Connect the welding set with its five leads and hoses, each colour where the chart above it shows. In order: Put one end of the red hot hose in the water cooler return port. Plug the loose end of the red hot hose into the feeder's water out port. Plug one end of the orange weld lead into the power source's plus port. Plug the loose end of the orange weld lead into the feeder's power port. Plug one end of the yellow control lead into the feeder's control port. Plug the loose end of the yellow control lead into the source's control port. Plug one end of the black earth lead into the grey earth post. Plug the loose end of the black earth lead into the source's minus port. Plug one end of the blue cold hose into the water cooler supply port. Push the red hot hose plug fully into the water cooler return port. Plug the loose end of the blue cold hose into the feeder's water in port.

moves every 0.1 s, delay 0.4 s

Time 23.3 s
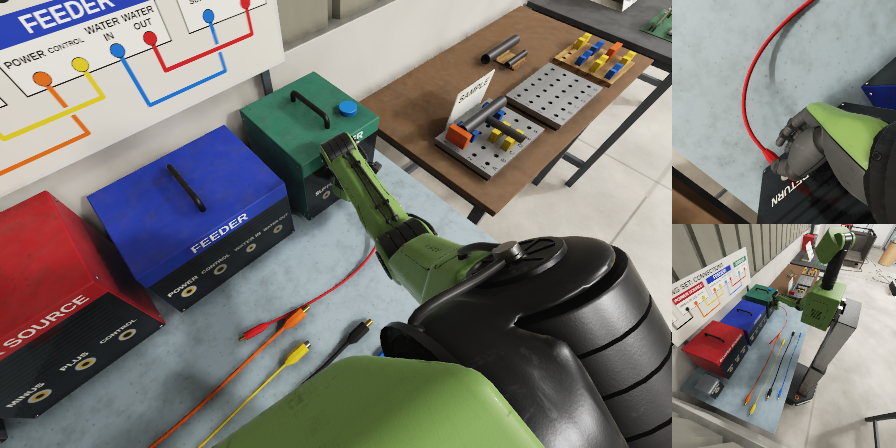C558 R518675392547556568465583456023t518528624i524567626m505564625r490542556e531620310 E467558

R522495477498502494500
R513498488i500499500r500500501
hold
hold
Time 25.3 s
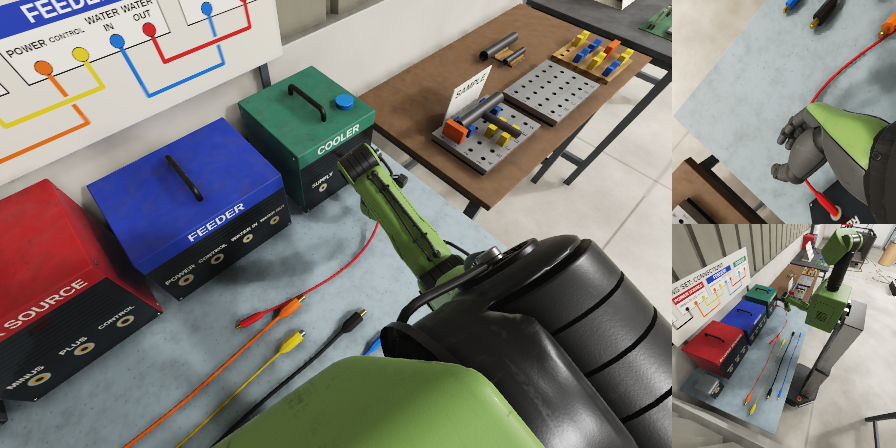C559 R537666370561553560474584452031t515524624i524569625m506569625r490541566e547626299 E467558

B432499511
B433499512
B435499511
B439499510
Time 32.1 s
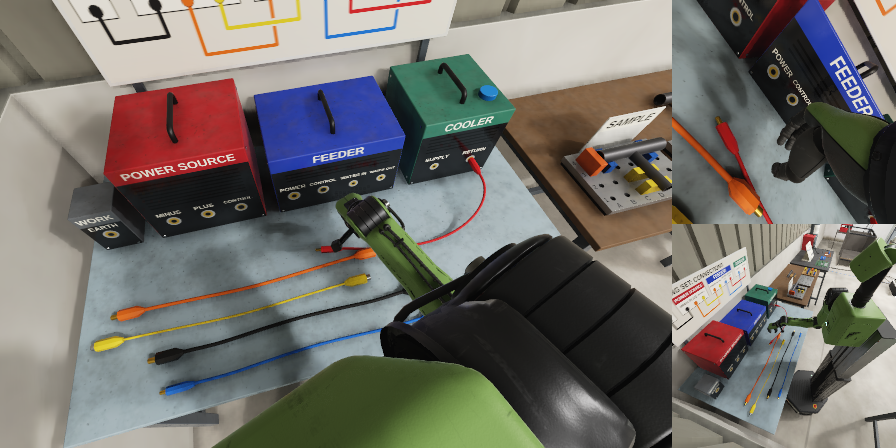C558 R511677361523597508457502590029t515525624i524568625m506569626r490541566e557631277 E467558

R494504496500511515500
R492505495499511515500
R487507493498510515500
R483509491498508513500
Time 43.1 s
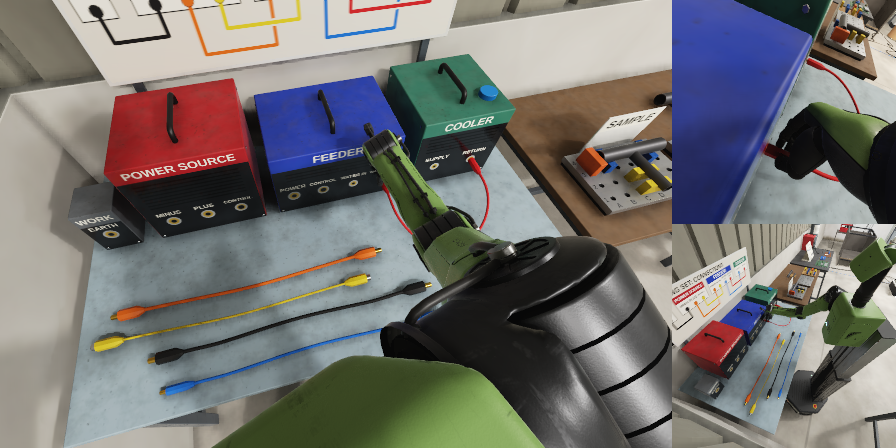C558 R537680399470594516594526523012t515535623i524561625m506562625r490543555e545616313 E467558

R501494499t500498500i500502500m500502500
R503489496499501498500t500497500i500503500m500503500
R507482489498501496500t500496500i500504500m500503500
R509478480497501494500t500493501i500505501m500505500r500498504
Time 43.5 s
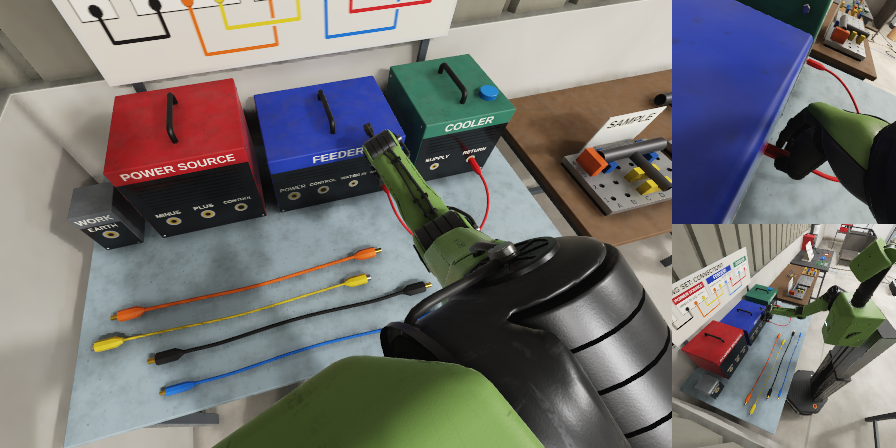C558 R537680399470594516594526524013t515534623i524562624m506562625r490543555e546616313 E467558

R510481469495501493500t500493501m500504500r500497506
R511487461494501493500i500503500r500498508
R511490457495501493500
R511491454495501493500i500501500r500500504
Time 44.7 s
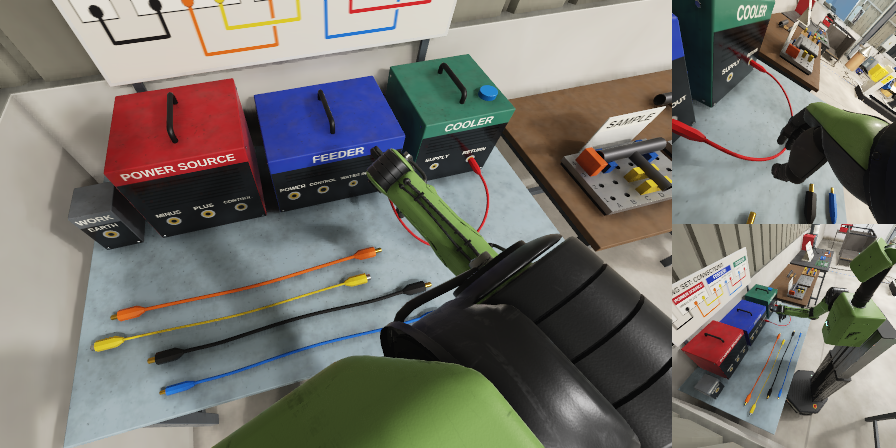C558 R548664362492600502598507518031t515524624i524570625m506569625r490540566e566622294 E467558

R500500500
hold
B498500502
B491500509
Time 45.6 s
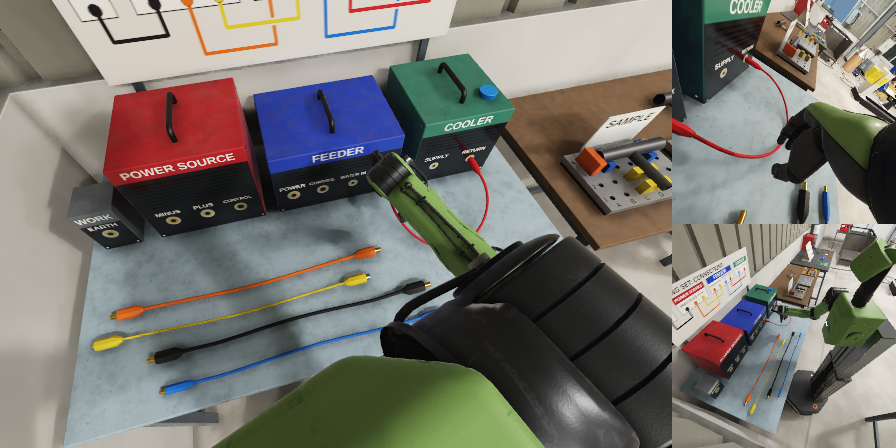C559 R549664360493600501598506517031t515524624i524570625m506569625r490540566e568622291 E467558

B440495570
B436494574
B432493576
B431493575
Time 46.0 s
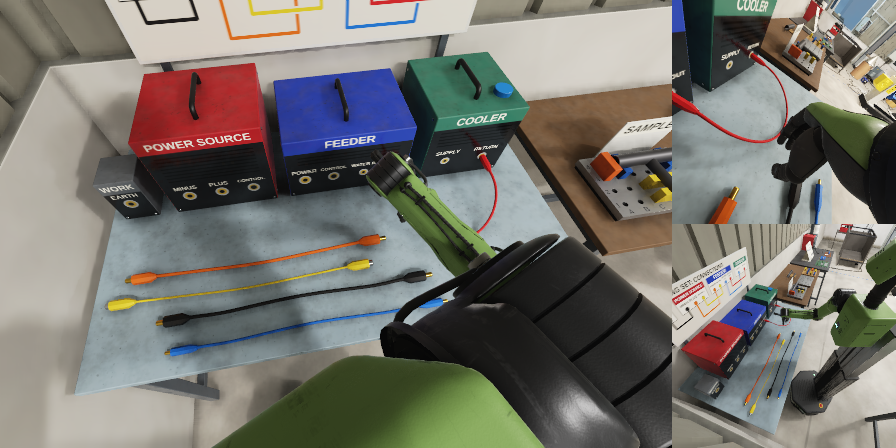C558 R549664360493600501598507517031t515524624i524570625m506569625r490540566e567622292 E467558

B430493574
B431493571
B433494567
B438494560
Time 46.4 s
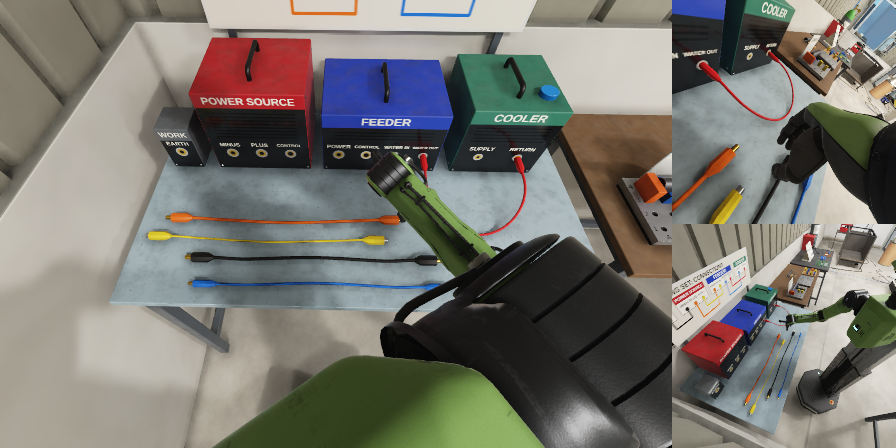C558 R549664360493600501598507517031t515524624i524570625m506569625r490540566e567622293 E467558

B444495555
B451496547
B458496538
B467497530
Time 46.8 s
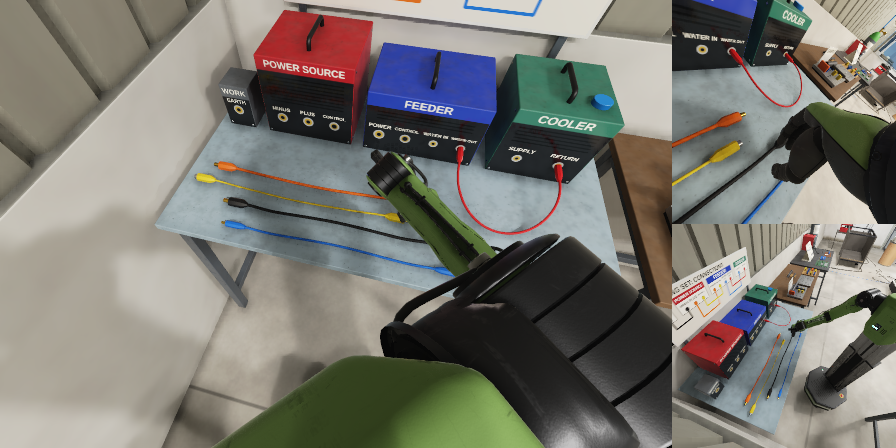C558 R549664360493600501598507517031t515524624i524570625m506569625r490540566e567622293 E467558

B477498519
R500501501 B487498509
B497498502
B507498502
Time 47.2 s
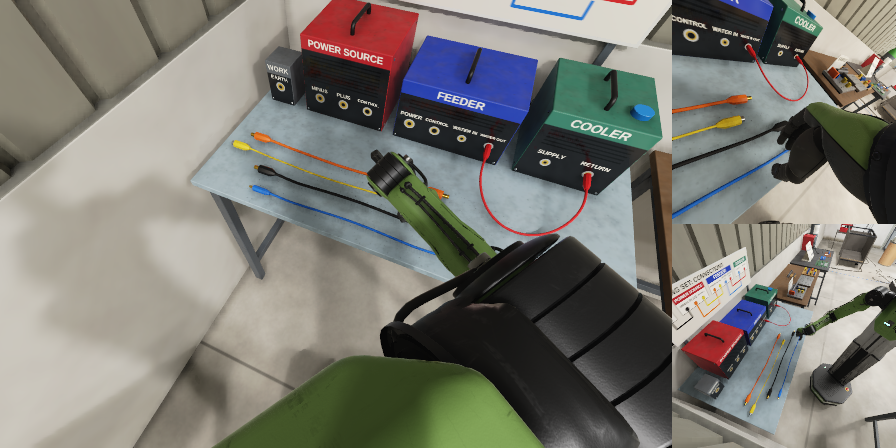C558 R549664360493600501598507517031t515524624i524570625m506569625r490540566e567622293 E467558

B516498508
B526499517
B535499523
B543500527
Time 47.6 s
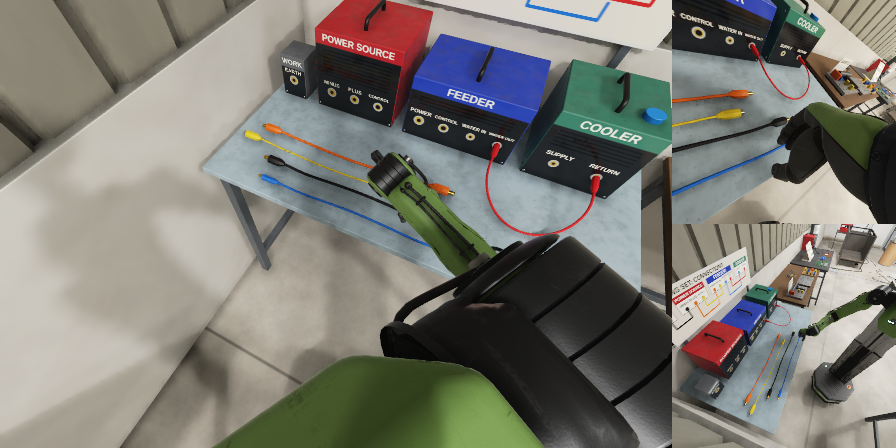C558 R549664360493600501598506518031t515524624i524570625m506569625r490540566e567622293 E467558

B550501530
R499500501 B557502532
B562502532
B566503532
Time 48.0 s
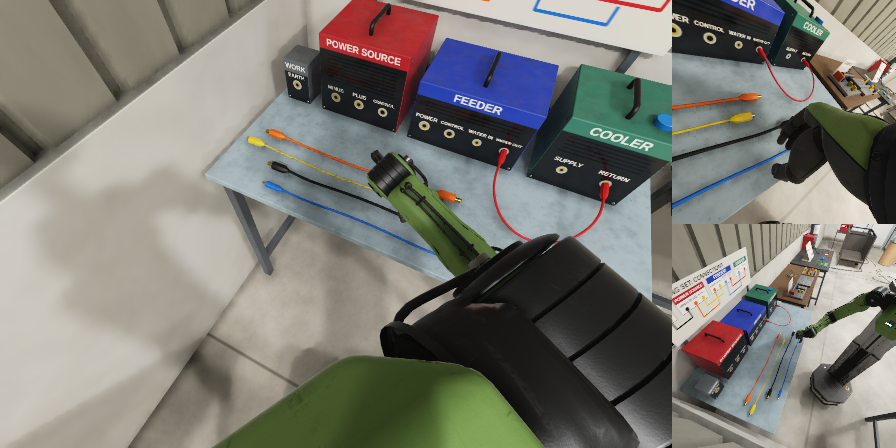C558 R548664360493600501598507518031t515524624i524570625m506569625r490540566e567622293 E467558

B569503532
B570503530
B570504529
B570504529
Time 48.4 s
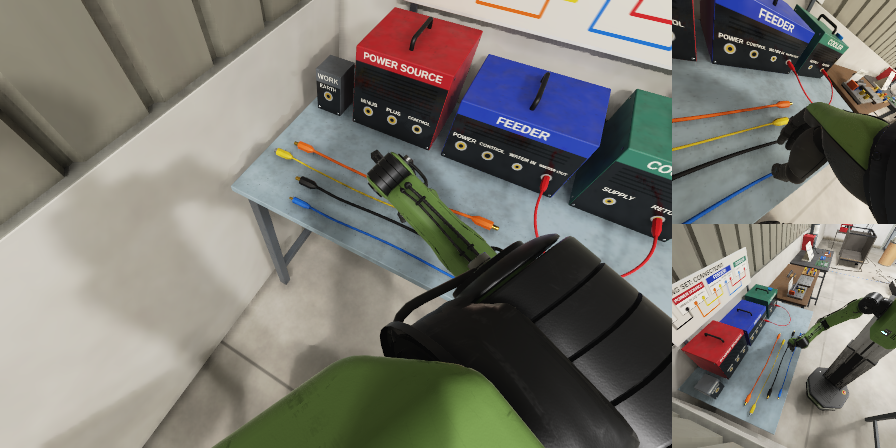C558 R549664360493600501598507518031t515524624i524570625m506569625r490540566e567622293 E467558

B567503525
B562503521
B557503519
B552503516
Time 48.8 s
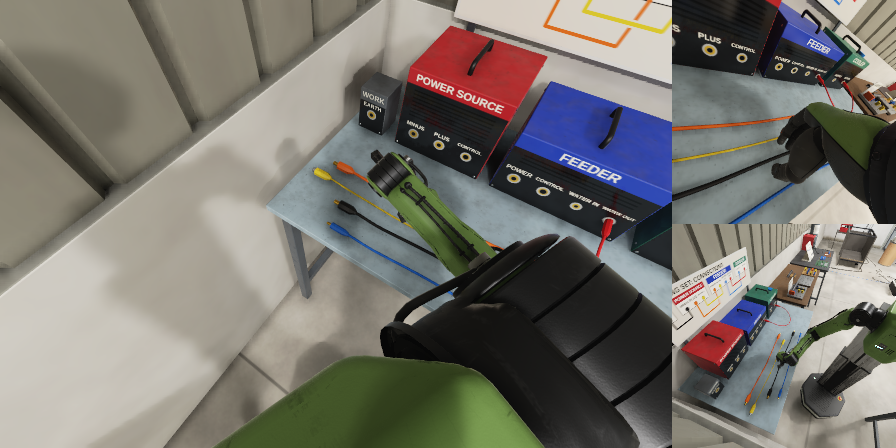C558 R549664360493600501598507517031t515524624i524570625m506569625r490540566e567622292 E467558

B544502512
B536502508
B527502506
B518502503
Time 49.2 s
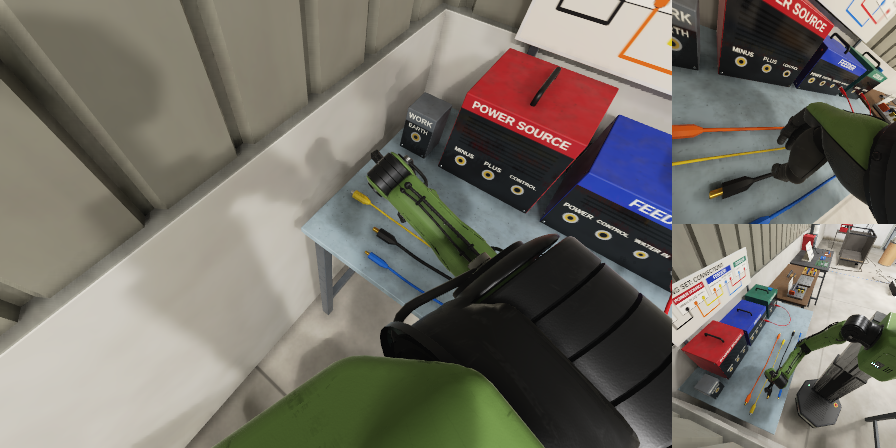C559 R549664360493600501598506517031t515524624i524570625m506569625r490540566e567622292 E467558

hold
hold
hold
hold
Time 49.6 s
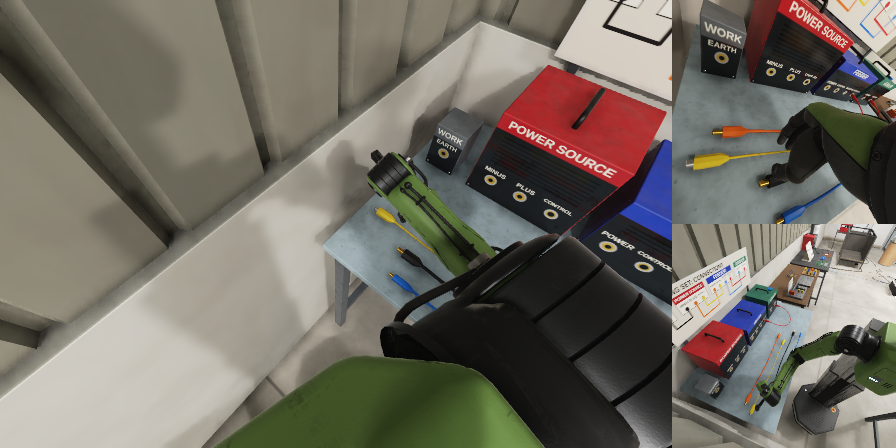C559 R549664360493600501598506517031t515524624i524570625m506569625r490540566e568622291 E467558

hold
hold
hold
hold
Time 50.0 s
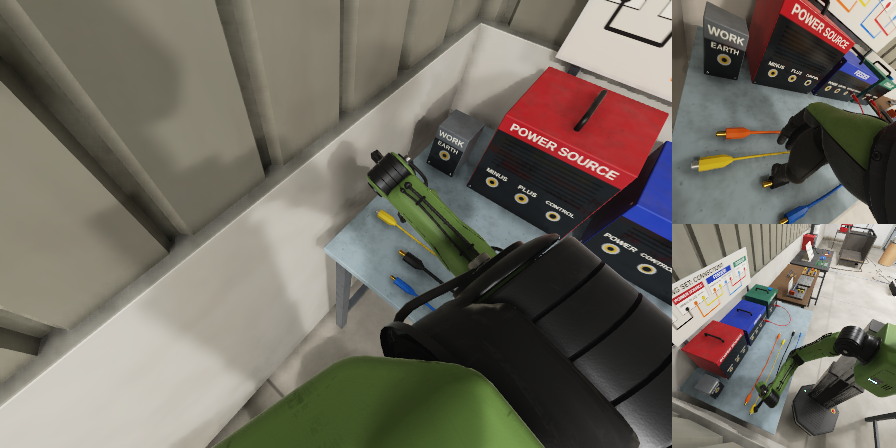C558 R549664360493600501598507517031t515524624i524570625m506569625r490540566e567622293 E467558

hold
hold
R500502503502497501500t500499500m500501500 B500500500
R502505506504494501500i500501500
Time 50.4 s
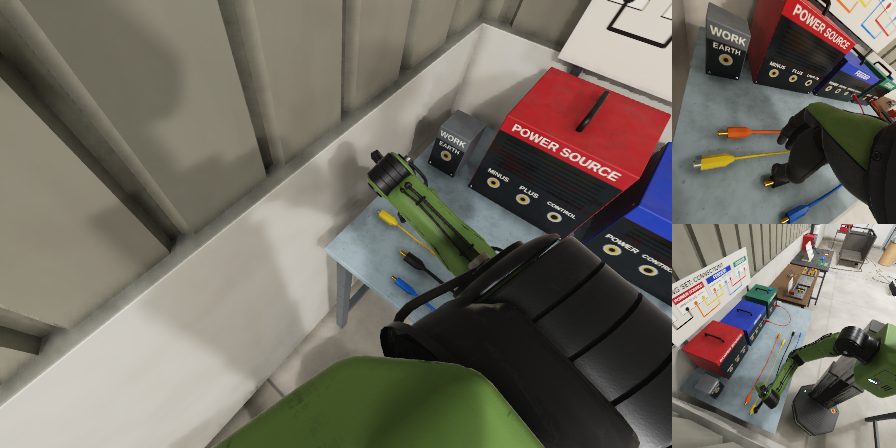C558 R549664360493600501598506517031t515524624i524570625m506569625r490540566e568622292 E467558

R504508508507490502500m500501500
R505511510509487503500t500498500i500502500m500502500
R504512511510485503500
R504512512509484503500
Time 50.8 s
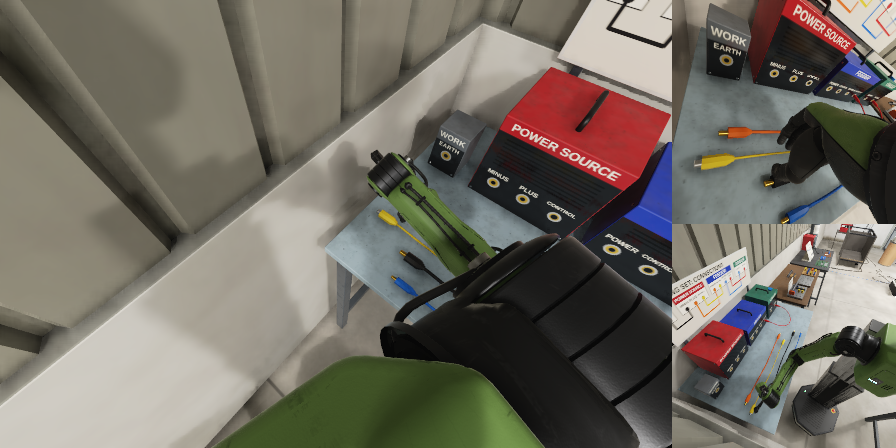C558 R549665360493600502598507519031t515524624i524570625m506570625r490540566e568622292 E467558

R504511512509484503500
R504512512509485504500t500499500i500501500m500501500
R505512512509485504500
R505512512509484504500t500498500i500502500m500502500
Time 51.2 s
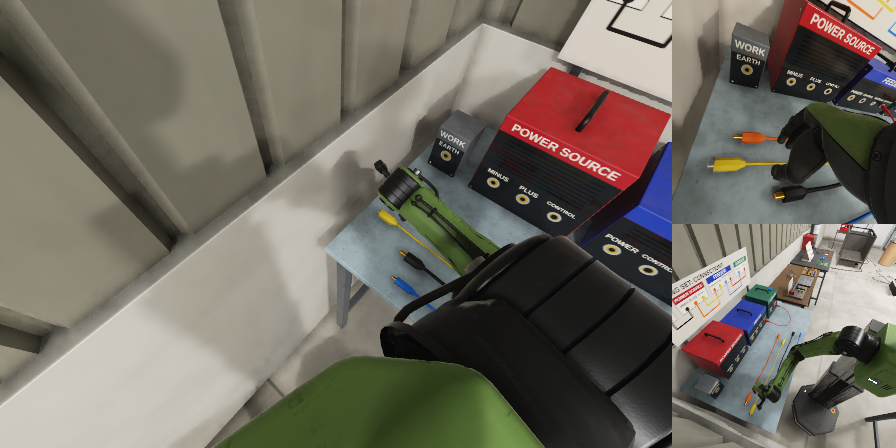C558 R550669365488599512593507537035t515522624i524572625m506572625r490540566e574620288 E467558

R505511512508484504500m500501500
R506512513508485504500m500501500
R508513519508487503500
R509514524507490502500
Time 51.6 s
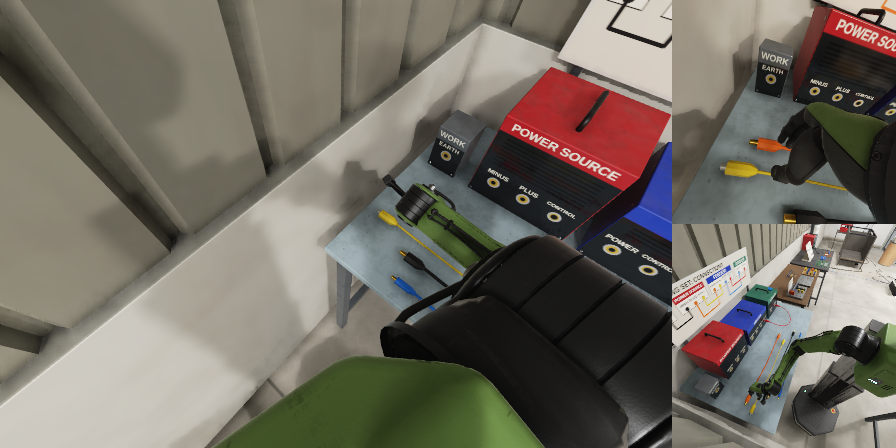C558 R552674371480596520581505558036t514521624i524572625m506573625r490540566e582616284 E467558

R508512524
R506509520502500501500
R504503512
R502500505
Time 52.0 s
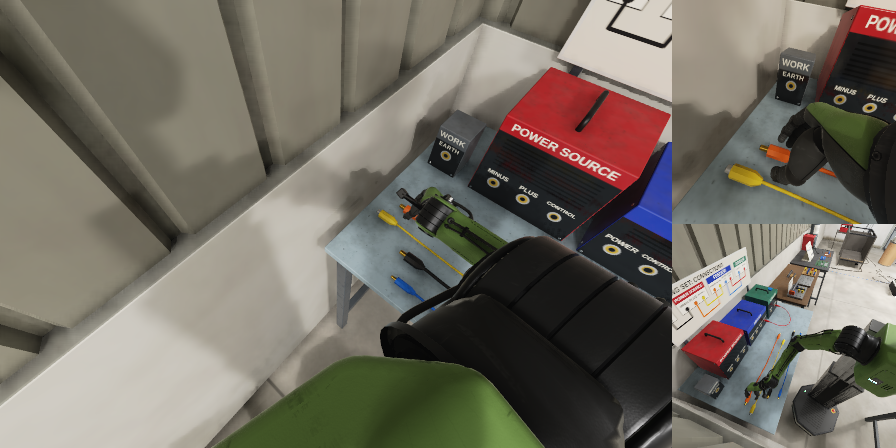C558 R554679377469592526566501575039t514520624i524574625m506574625r490540566e586614283 E467558

hold
R500499500500500500500
R500501500
R502508498499500500500
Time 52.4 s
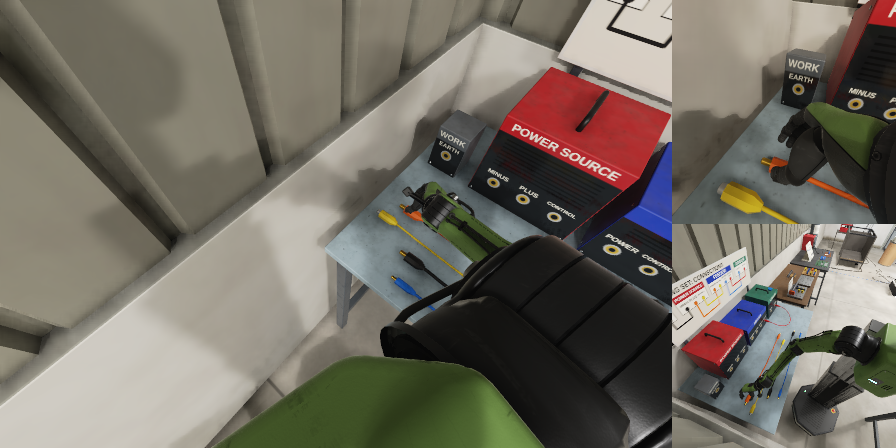C558 R556684385467590528563499577039t514520624i524574625m506574625r490540566e582616286 E467558

R504516497498500500500
R503519497498501500500
R502518498498501500500
R501515500498501500500
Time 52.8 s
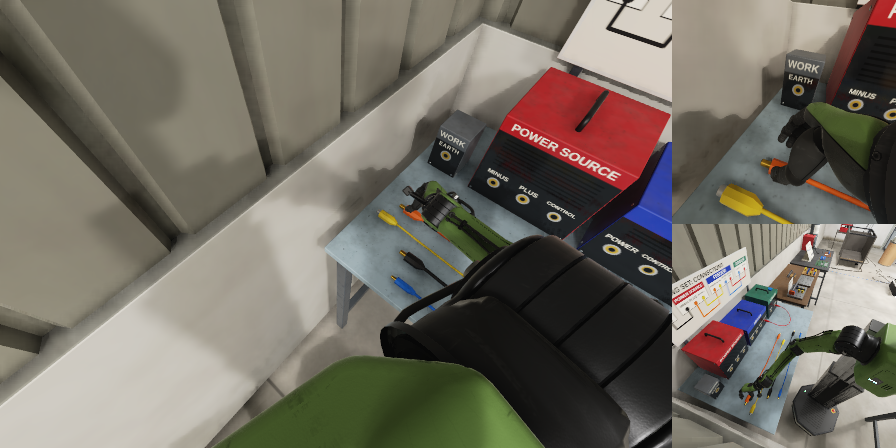C558 R556683385467590529563498577039t514520624i524574625m506574625r490540566e581616287 E467558

R500512500
R499506500
hold
R501500500500501500500
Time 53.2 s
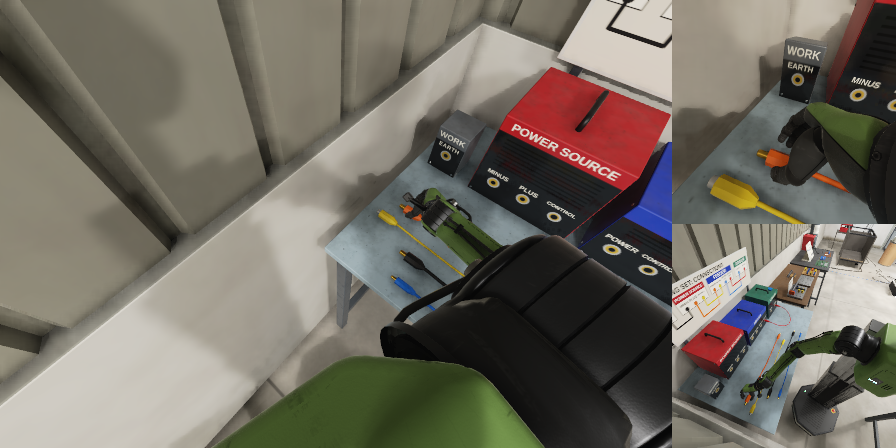C558 R557691384467591526564501577039t514520624i524574625m506574625r490540566e577618287 E467558

Rt501504500i500496500m500496500
R500500500i500495500m500495500
Rt500504500i500495500m500495500
Rt500503500i500495500m500495500
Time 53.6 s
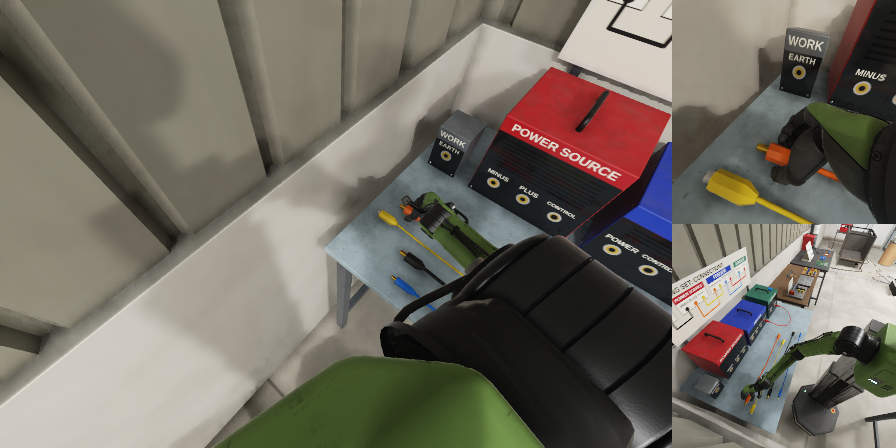C558 R558694384467591525564502577039t514520624i524574625m506574625r490540566e575619288 E467558

Rt500503500i500495500m500495500
Rt500503500i500495500m500495500
Rt500503500i500495500m500495500
Rt500499500i500499500m500495500
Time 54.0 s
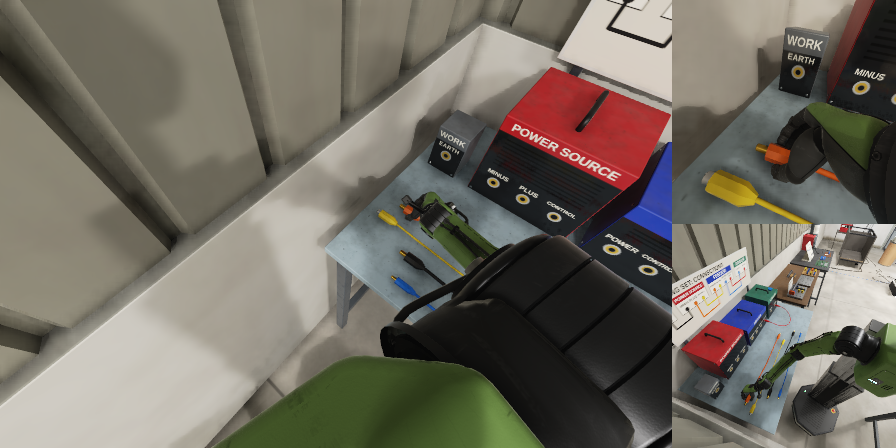C558 R558694384468591525565502576031t515524624i524569625m506569625r490540566e575619288 E467558

Rt501513497i499494498m500494498r500500499
Rt503528490i498487495m499489494r500500497
Rt505539483i497482493m499484491
Rt504537484r500500497
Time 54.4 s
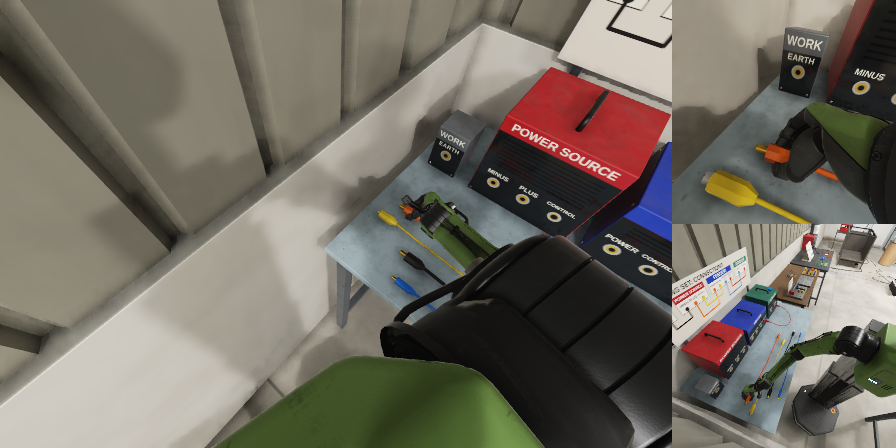C558 R558694384468591525565502576024t515526624i524564626m506564626r490540566e575619288 E467558

Rt504534487m499484493r500500497
Rt502526491i498486496m499488495
Rm500488495r500500497
R500498500
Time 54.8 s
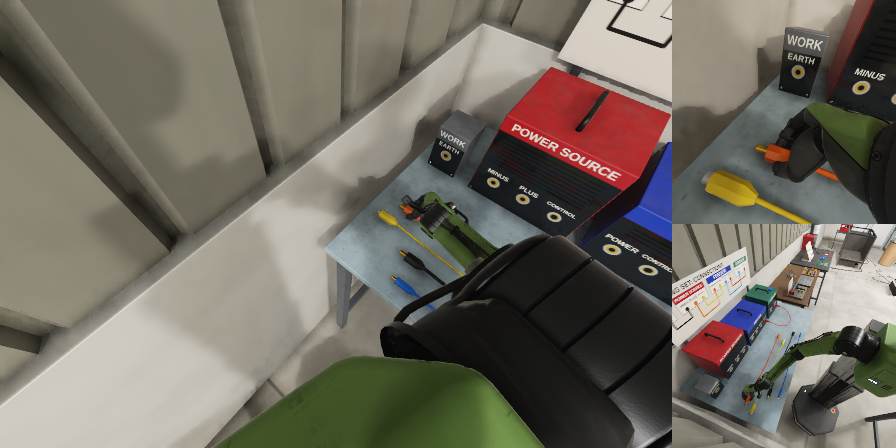C558 R558694384468591525565502576020t515528624i524563625m506563625r490540564e575619288 E467558

R502488499501499499500r500501497
R504477499503498499500
R509471497503498498500
R512471495503498497500t503528490i498485495m499486494r500501498
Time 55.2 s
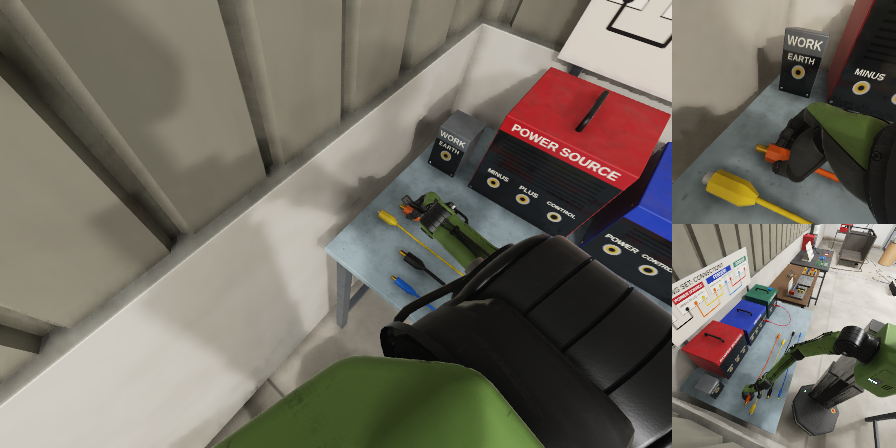C558 R558694384467591525565502576020t515528624i523563626m506563625r490540560e575619288 E467558

R508482496t503531488i498483494m499484493
R502494498t504535485i498481492m499483491r500501499
Rt504537484i497481492m499482491r500501500
hold
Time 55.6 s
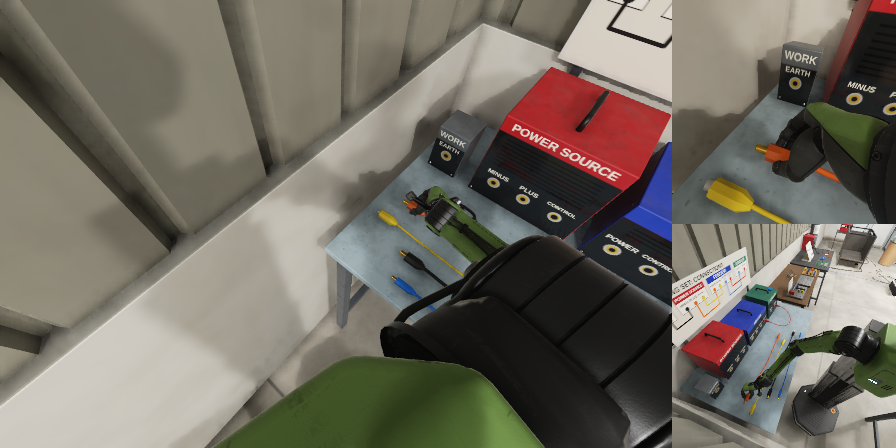C558 R560686384469591528564498577020t515528624i523563626m507563625r490541557e582615286 E467558

Rt505537484
hold
B504500496
B515500483
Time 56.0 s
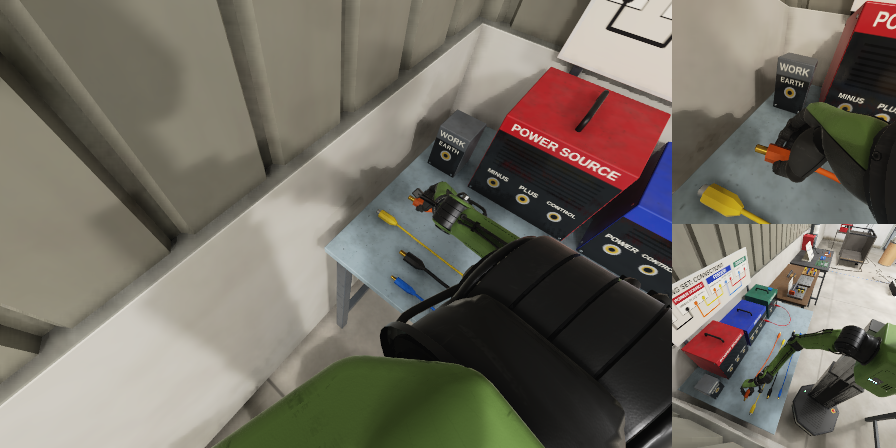C558 R562681383470591529562496578020t514528624i524562625m507563625r490543556e587612285 E467558

B530499466
R499501502 B539498454
R500502503 B538498456
B526499471
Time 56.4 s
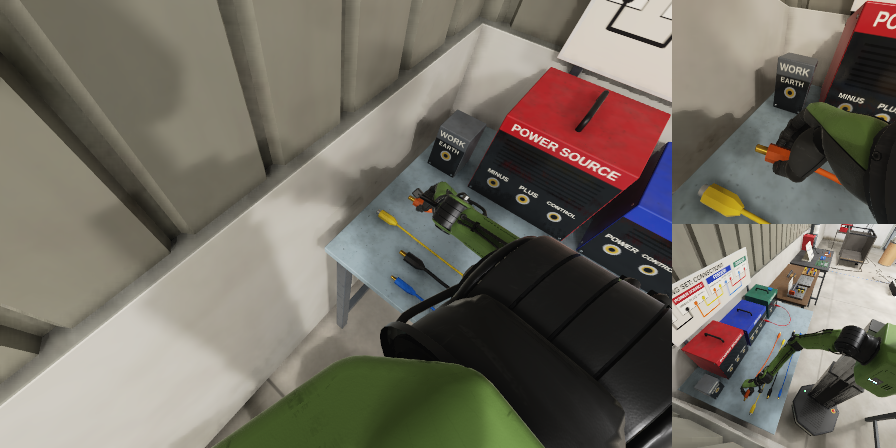C558 R562681383470591529562496578020t514528624i523562625m507563625r490543556e586612286 E467558

B511500486
R501497495 B503500486
B503500474
R500499499 B507499457
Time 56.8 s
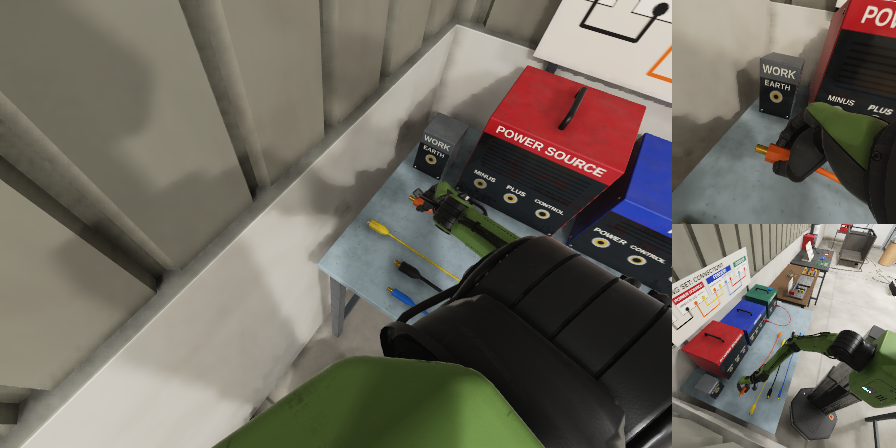C559 R563681382470591528563496578020t514528624i523562625m507563625r490543556e588611284 E467558

R500501502 B509499444
B511499436
B511499431
B511499432
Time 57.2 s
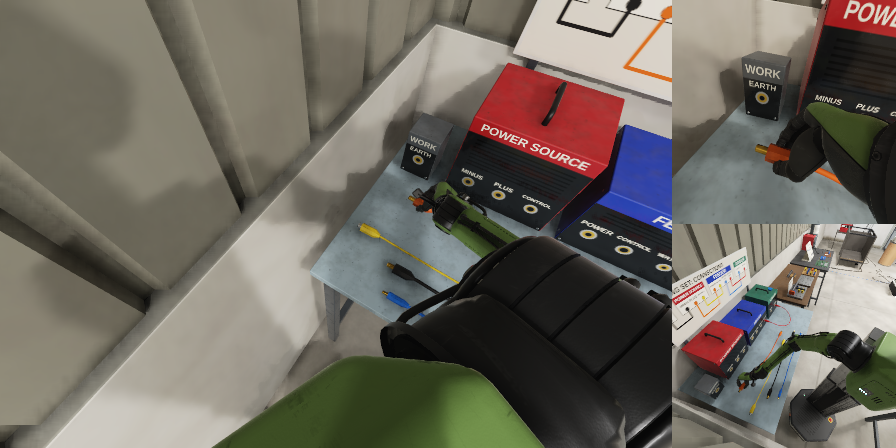C558 R562681383470591529563496578020t514528624i523562625m507563625r490543556e586612287 E467558

R501499498t506537483i498482493 B510499438
B508499449
B506499462
R499499501 B504500478
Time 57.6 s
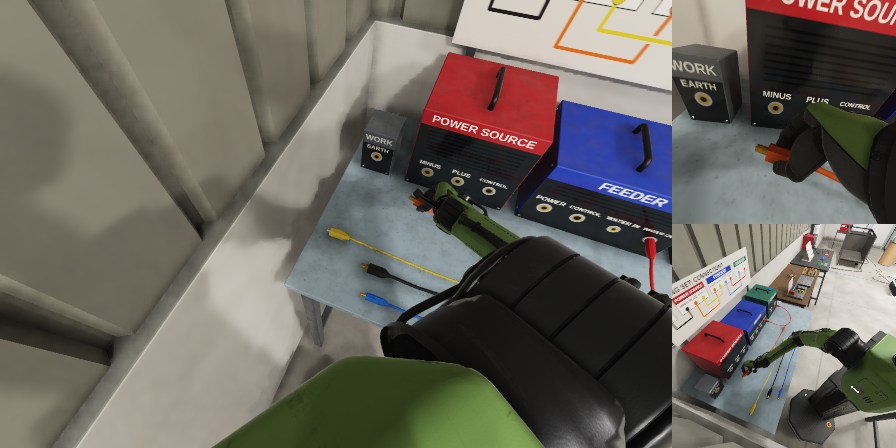C559 R562682382470591528563496578020t514528624i523562625m507563625r490543556e587611285 E467558

R499499500
R498499500
hold
hold
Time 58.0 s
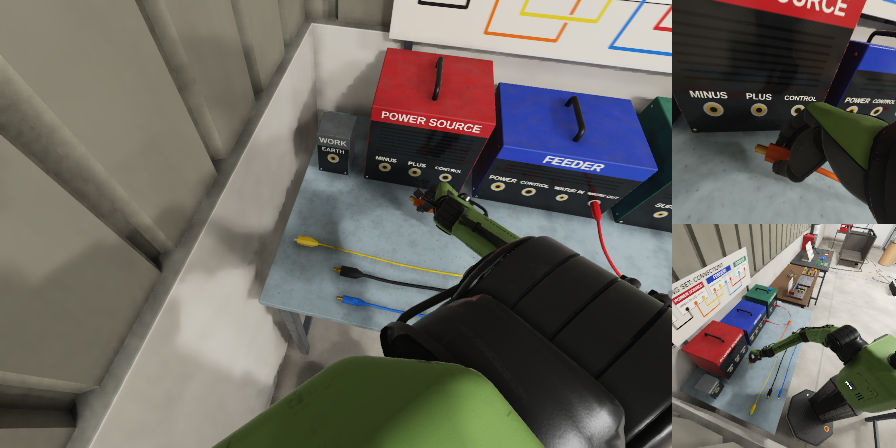C558 R563682382470591529562496578020t515528624i524562625m508563625r490543556e587611285 E467558

hold
Rt506537483m497481490
hold
hold
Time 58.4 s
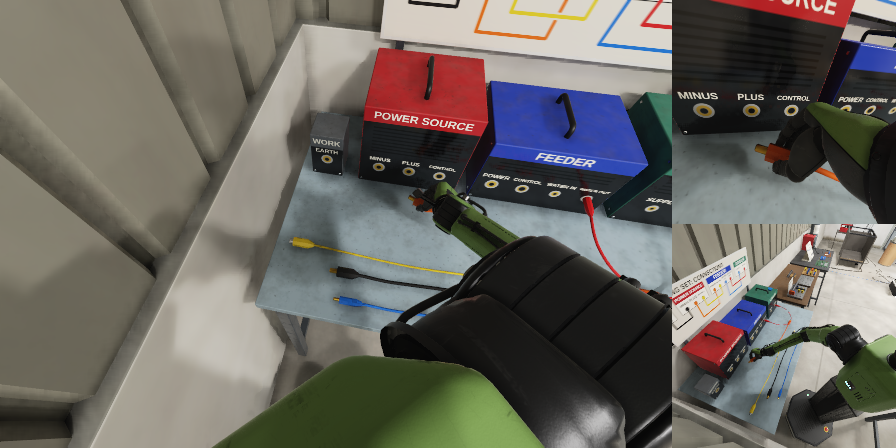C558 R562681383470591529562496578020t515528624i524562625m508563625r490543556e587612285 E467558

Rm501483492
hold
hold
hold
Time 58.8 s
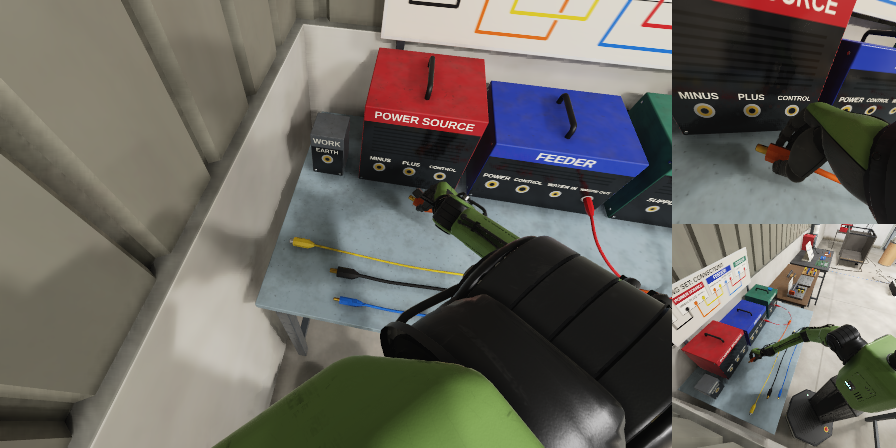C558 R562681383470591529562496578020t515528624i524563625m504562625r490543556e587612285 E467558

R499499500499504501500
R498498500499508502500
R496498500498512504500
R495498500497516505500
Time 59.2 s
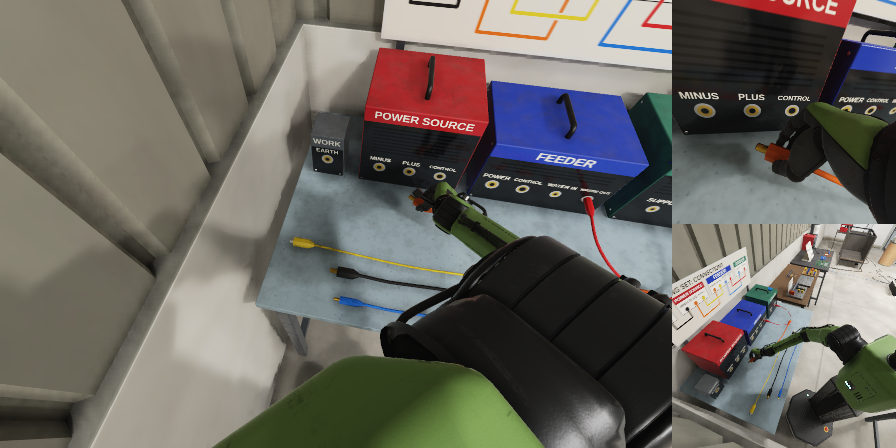C558 R562681383470591529562496578020t516528624i524563625m504562625r490543556e587612285 E467558

R494497501497518505500t504537484
R495496501497518504500
R495497500497517504500
R495497500497518504500
